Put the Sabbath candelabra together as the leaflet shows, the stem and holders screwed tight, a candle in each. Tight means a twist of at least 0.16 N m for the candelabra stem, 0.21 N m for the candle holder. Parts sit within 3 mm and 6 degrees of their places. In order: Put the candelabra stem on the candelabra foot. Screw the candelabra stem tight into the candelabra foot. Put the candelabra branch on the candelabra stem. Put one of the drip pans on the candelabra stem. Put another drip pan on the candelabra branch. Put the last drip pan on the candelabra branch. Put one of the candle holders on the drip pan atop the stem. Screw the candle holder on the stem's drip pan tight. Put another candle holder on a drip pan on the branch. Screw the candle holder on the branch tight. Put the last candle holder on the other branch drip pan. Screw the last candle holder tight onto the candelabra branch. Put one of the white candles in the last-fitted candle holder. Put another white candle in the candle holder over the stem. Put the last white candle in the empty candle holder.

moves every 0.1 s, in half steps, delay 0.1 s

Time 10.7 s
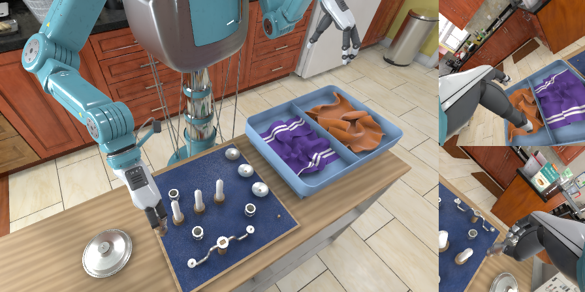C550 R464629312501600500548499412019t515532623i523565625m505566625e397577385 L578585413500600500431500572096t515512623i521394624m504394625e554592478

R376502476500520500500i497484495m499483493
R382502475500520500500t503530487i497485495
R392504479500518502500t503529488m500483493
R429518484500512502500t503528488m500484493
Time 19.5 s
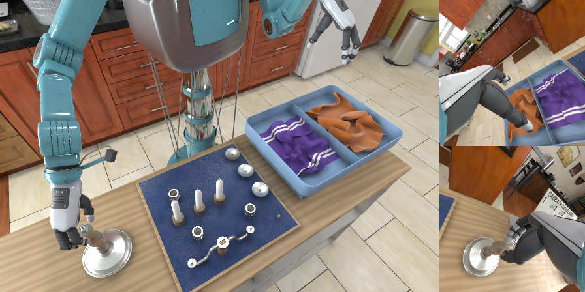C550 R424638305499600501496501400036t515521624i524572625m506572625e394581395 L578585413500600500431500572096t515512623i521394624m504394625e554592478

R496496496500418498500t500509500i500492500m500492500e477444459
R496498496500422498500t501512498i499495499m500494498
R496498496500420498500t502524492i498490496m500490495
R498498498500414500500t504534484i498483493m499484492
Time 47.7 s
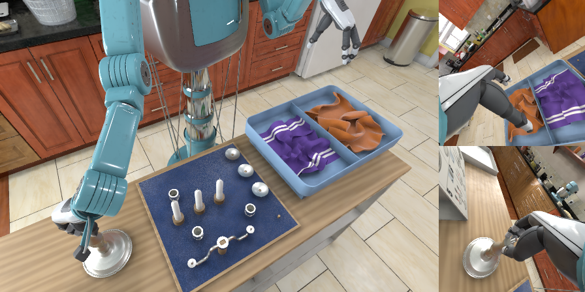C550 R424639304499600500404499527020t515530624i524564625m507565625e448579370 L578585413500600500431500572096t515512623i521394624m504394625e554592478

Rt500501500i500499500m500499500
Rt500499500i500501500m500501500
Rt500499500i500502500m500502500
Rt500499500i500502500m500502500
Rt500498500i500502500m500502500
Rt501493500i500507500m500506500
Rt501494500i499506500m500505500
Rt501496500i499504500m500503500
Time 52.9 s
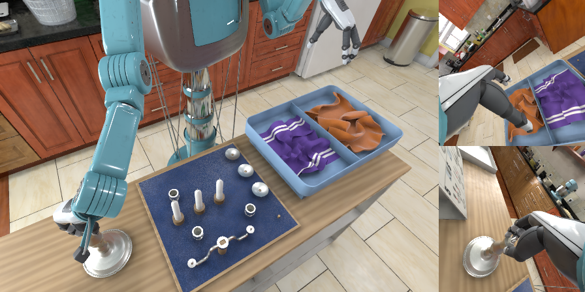C550 R424639305500600500404500529018t512531623i526564625m507564625e448578369 L578585413500600500431500572096t515512623i521394624m504394625e554592478

Rt504511497i498495498m499495498
Rt500499500i500501500m500501500
Rt500499500i500501500
Rt500499500i500502500m501502500
Rt501499500i500502500m500502500
Rt501494500i499506500m500506500
Rt503489500i499509500m500510500
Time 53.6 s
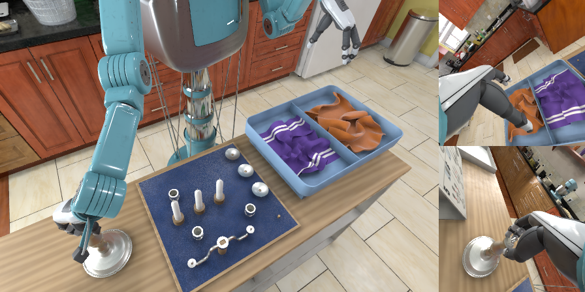C550 R424640305500600500405500530024t511528624i526567625m507566625e448578369 L578585413500600500431500572096t515512623i521394624m504394625e554592478

Rt504490500i498507500m500508500
Rt503495500m500504500
R500490500
R500468500t500501501
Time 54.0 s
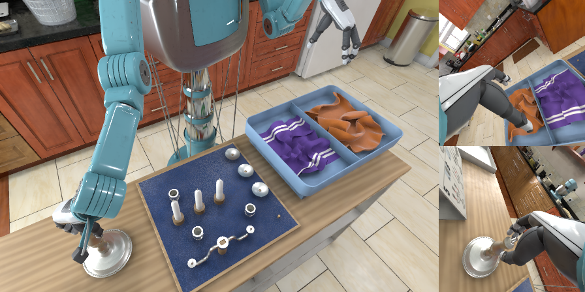C550 R424640305500600500405500530042t515518624i524575625m506575625e448578369 L578585413500600500431500572096t515512623i521394624m504394625e554592478

R504444496500498500500t500501501
R515422489500492500500
R529422482500480500500t500499500i500501500m500501500
R543452475500460500500
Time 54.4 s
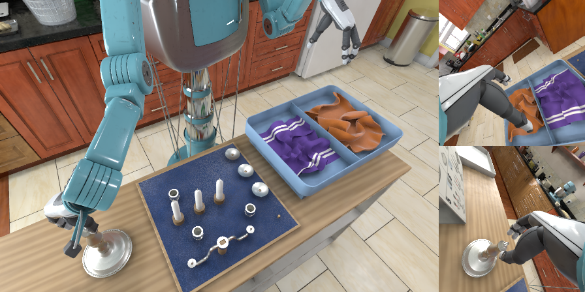C550 R424631304500600500404500529041t515519624i524575625m506575625e449579370 L578585413500600500431500572096t515512623i521394624m504394625e554592478

R554482469500446500500
R564500460500440500500
R569506454500438500500
R575508451500436498500
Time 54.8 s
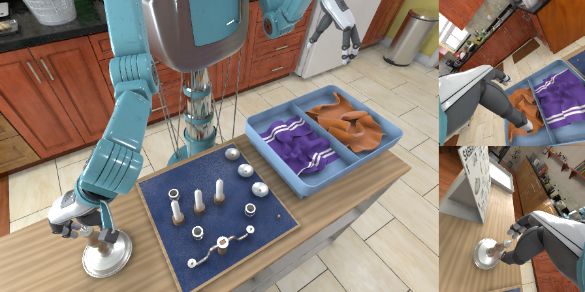C550 R436622297500600500400500493043t515518624i524576625m506576625e452580372 L578585413500600500431500572096t515512623i521394624m504394625e554592478

R577508457500436498500
R580510467500438500500
R579514477498438500500
R577518485498438498500
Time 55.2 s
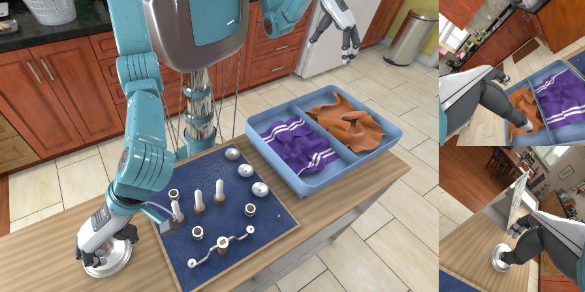C550 R452624288499600501414500449043t515518624i524576625m506576625e455580372 L578585413500600500431500572096t515512623i521394624m504394625e554592478

R574522493500436498500
R574524501500436498500
R573526512500438498500
R572528524500438498500
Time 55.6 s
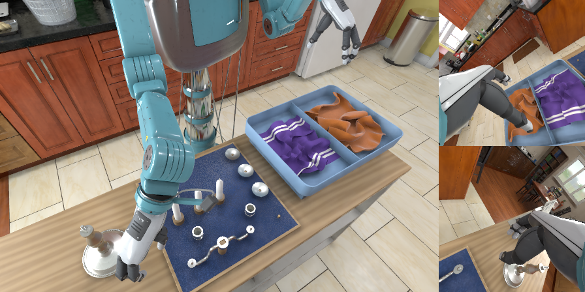C550 R466627286499600500441500419043t515518624i524576625m506576625e456583376 L578585413500600500431500572096t515512623i521394624m504394625e554592478

R570532532500438498500
R572534538500436498500
R573534544500438498500
R575536547500438498500
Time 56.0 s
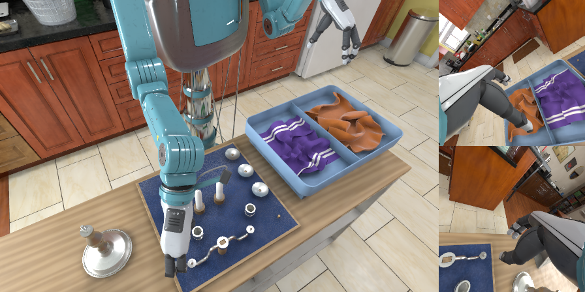C550 R484634293500600500489500401043t515518624i524576625m506576625e454589383 L578585413500600500431500572096t515512623i521394624m504394625e554592478

R573536548500438498500
R567534546500442500500
R553534539500450500500
R533534522502466498500
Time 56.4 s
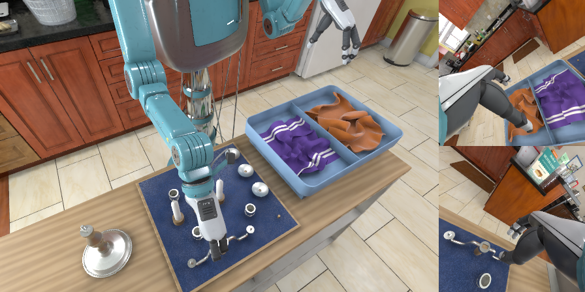C550 R499642303499600500533500406043t515518624i524576625m506576625e452592387 L578585413500600500431500572096t515512623i521394624m504394625e554592478

R515530509502482498500
R504516502500492498500
hold
hold
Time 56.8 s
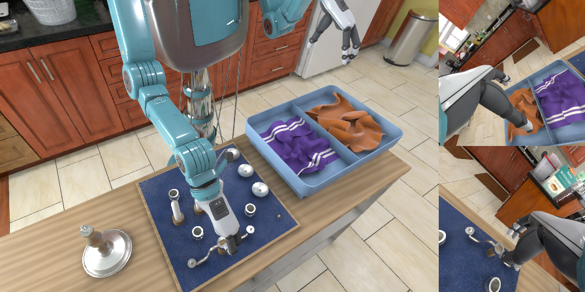C550 R504647306500600500549500413043t515518624i524576625m506576625e451592386 L578585413500600500431500572096t515512623i521394624m504394625e554592478

hold
hold
R498518500
R498536500t500502500i500498500m500498500
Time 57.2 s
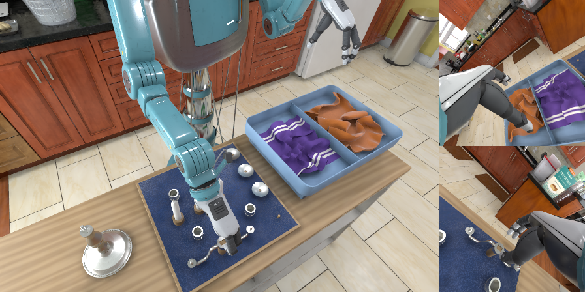C550 R503648306500600500549499413043t515518624i524576625m506576625e451592386 L578585413500600500431500572096t515512623i521394624m504394625e554592478

R500546500t501508499i500497500m500497500
R500544500t500502500i500499500m500499500
R500538500t501509499i499497500m500496500
R500528498t500498500i500500501m500500501
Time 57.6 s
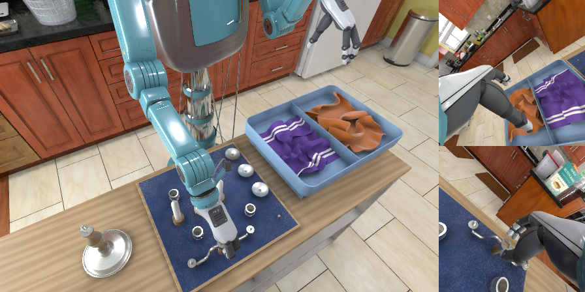C550 R503657306500600500549500413037t515522624i524574625m506574625e452591385 L578585413500600500431500572096t515512623i521394624m504394625e554592478

R500516498
Ri500501500m500501500
hold
Rt500502501i500496500m500496500
Rt500508500i500490500m500491500
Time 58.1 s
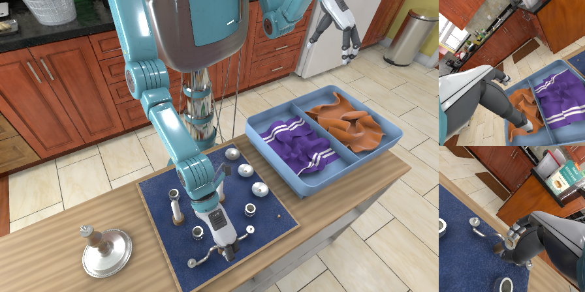C550 R503660306500600500549500413038t515521624i524573626m506573625e454590384 L578585413500600500431500572096t515512623i521394624m504394625e554592478

Rt500503500i500499500m500498500
Rt501517496i499492498m500492497
Rt500503500i500496500m500499500
Rt500497500i500496500m500501500
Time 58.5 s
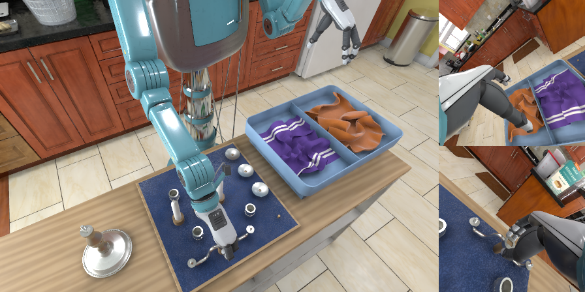C550 R503660306500600500549500413026t515527624i523568625m506568625e454590384 L578585413500600500431500572096t515512623i521394624m504394625e554592478

Rt501509498i500496499m500495499
Rt503526491i498490496m499487495
Rt503530489i498487495m499486494
Rt502526491i498488496m499488495
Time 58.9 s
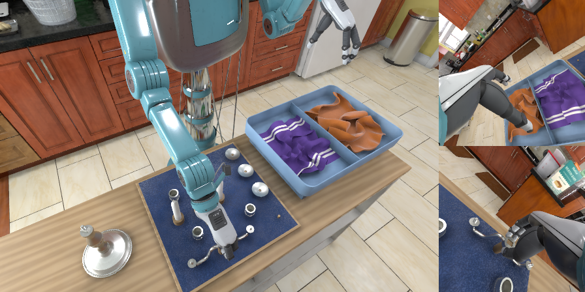C550 R503660306500600500549500413023t515528624i524565625m507567625e454590384 L578585413500600500431500572096t515512623i521394624m504394625e554592478

Rt502527490i498485496m500486495
Ri498485495
Rt502528489m500485494
Rt502529488
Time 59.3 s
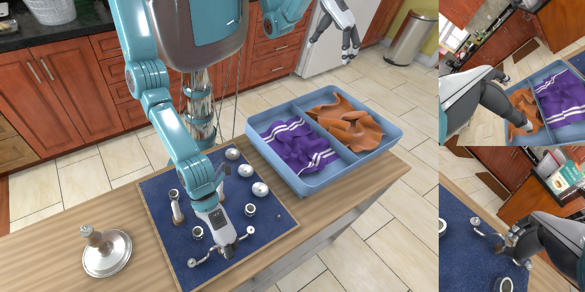C550 R503660306500600500549500413021t516530624i524565625m506566625e454590385 L578585413500600500431500572096t515512623i521394624m504394625e554592478

hold
hold
R500476498
R498450498
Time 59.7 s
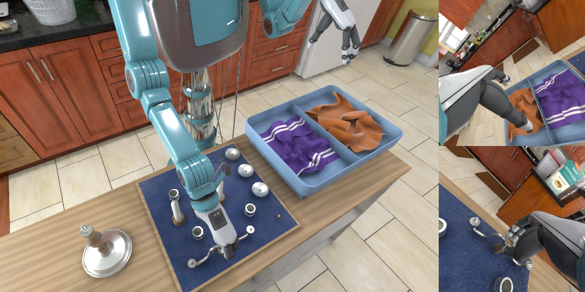C550 R503660306500600500549500413020t515530624i524565625m506566625e454590384 L578585413500600500431500572096t515512623i521394624m504394625e554592478

R484432497500502500500t503531487i498484494m499484493
R466426500502506500500t503532486m499483493
R440418498502514500500
R418414497500520500500
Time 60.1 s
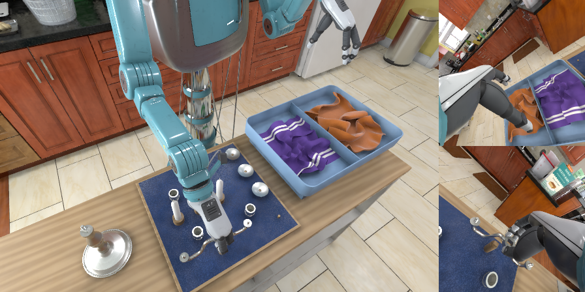C550 R498645305500600500546500411020t515530624i525564625m505566625e448593387 L578585413500600500431500572096t515512623i521394624m504394625e554592478

R404410498500524500500t504531487
R400410498500524500500
R396416498502524502500t503530487i497485495m501484493
R392424501502524502500t503529488i497486495m501485493
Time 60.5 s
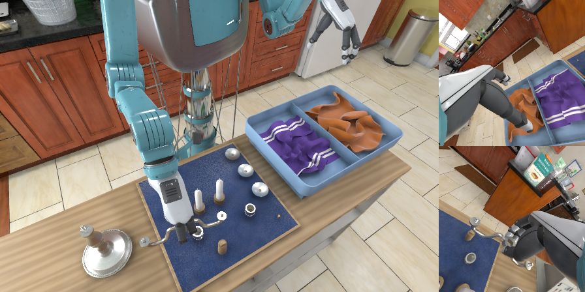C550 R481629305501600500533499406020t515530624i525564625m505566625e437595389 L578585413500600500431500572096t515512623i521394624m504394625e554592478

R386432503500524500500t503528489m500485494
R382442503500524500500t503527489i497487496m499485494
R378454502502522500500
R376468500502522502500
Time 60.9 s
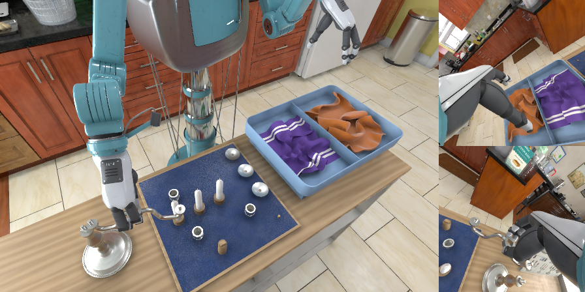C550 R457615305500600500516500401020t515530624i525564625m506566625e426594391 L578585413500600500431500572096t515512623i521394624m504394625e554592478

R376490500500524502500
R384514499500526500500
R410550498500520500500t503526490m500486494
R440578498500514502500
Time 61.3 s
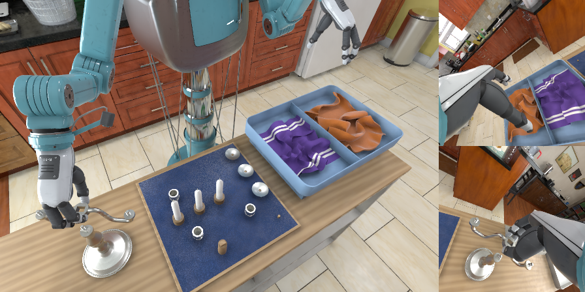C550 R429613305501600500497500400020t515530624i524564625m506566625e416593394 L578585413500600500431500572096t515512623i521394624m504394625e554592478

R468578500500508502500
R488558501500506502500t503525490
R500530500
hold
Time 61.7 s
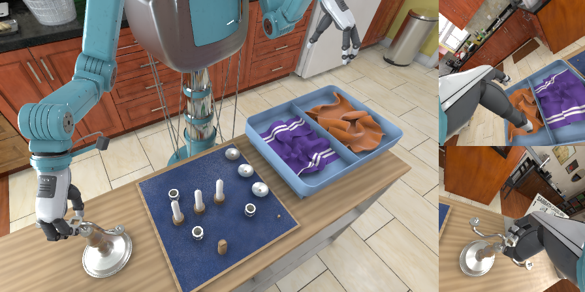C550 R423627305500600501492501400020t515530624i524564625m506566625e415595399 L578585413500600500431500572096t515512623i521394624m504394625e554592478

Rt503526490
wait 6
R502500500498500500500
R504502500496500500500
R504506502496498500500
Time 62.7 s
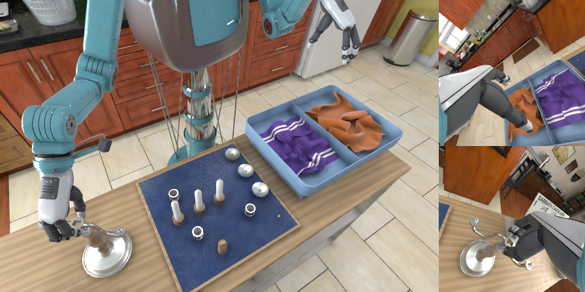C550 R423628305500600500491500400020t515530624i524564625m506566625e416595399 L578585413500600500431500572096t515512623i521394624m504394625e554592478

R502510502
R502512500498500500500
R500512500
R500512500
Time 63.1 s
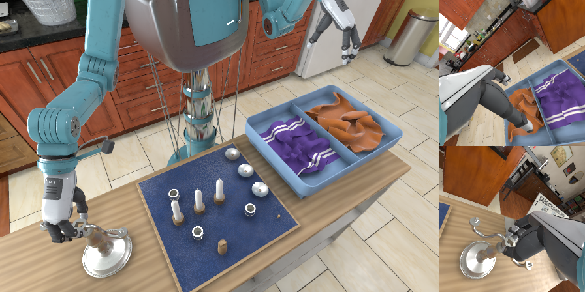C550 R424630305500600498492498400020t515530624i524564625m506566625e416596401 L578585413500600500431500572096t515512623i521394624m504394625e554592478

R500510500
R500510500
R500508500
R500508500
